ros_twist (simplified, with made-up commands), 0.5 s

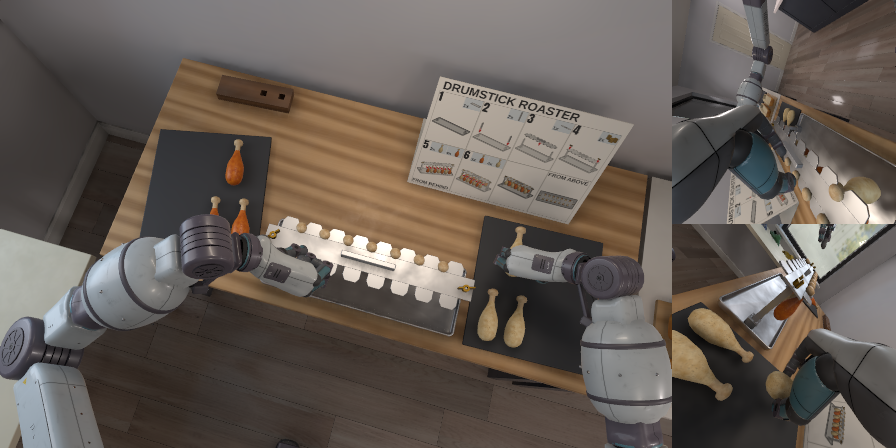R 765 -324 74, 29 1 -96, -1 100 1, 21, tips 21 28 153, 23 85 154, 9 54 85. L 604 113 251, 53 -19 -82, 31 95 -2, 18, tips 21 -31 153, 23 -85 155, 9 -53 91. Base. Camera 418 12 1216, 27 8 -96, 28 -96 0

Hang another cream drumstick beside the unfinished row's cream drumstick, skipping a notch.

right_twist: {linear: {x: -0.097, y: 0.038, z: 0.101}, angular: {x: 0.15, y: -0.60, z: 0.26}}
right_gripper: {position: 0.007}
right_thumb: {thumb_x: 0.000, thumb_y: 0.000, thumb_z: 0.000}
right_index: {index_x: 0.000, index_y: 0.000, index_z: 0.000}
right_middle: {middle_x: 0.000, middle_y: 0.000, middle_z: -0.008}
left_twist: {linear: {x: -0.012, y: -0.213, z: 0.082}, angular: {x: -0.10, y: 0.14, z: -0.01}}
left_gripper: {position: 0.022}
left_thumb: {thumb_x: 0.000, thumb_y: 0.006, thumb_z: 0.000}
left_index: {index_x: -0.002, index_y: -0.004, index_z: 0.000}
left_middle: {middle_x: 0.000, middle_y: 0.000, middle_z: 0.000}
cmd_vel: {linear: {x: 0.000, y: 0.000}, angular: {z: 0.000}}
